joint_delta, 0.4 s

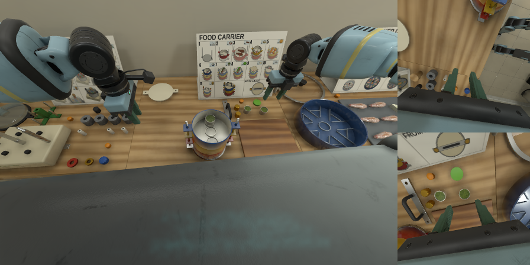R joints 117 51 -114 80 98 -73 30, 550 -384 119, 0 0 -100, -4 -100 0, 53. L joints 114 43 -93 115 93 -88 -18, 432 173 202, 0 -1 -100, -100 0 0, 27. Torso joints 461. Base. Head -6 60. Camera 145 -7 561, 49 -5 -87, -10 -99 0

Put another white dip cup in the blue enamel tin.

R475487473473504548485500 L505501503503503497502500 T498 B500500500 E501500
